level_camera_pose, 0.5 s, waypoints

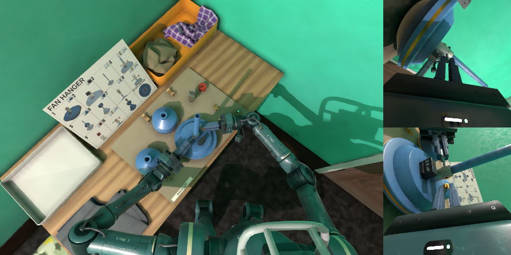R 58 945 299, -99 10 -13, -12 -99 12, 12. L -18 942 221, 66 -1 76, -38 -87 32, 9. Base. Camera 1059, 0 95 30, 100 0 0
R515736325401510487488401512012 L496736305566499576462413532009 B500500500

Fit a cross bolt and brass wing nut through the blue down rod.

R515736325401510487488401512000 L497736306566499576462413532000
